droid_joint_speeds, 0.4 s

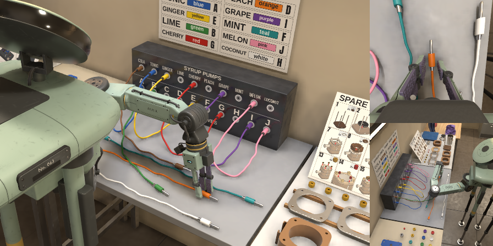R joints -37 95 79 130 -101 -82 2, 536 -223 23, -2 -21 -98, -100 10 0, 28. Torso joints 618. Base. Camera -423 -712 923, 73 43 -52, 53 -85 4

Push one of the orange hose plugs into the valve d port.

[0.00, 0.00, 0.00, 0.00, 0.01, 0.00, 0.00, 1.00, 0.000, 0.000, 0.000, 0.000]
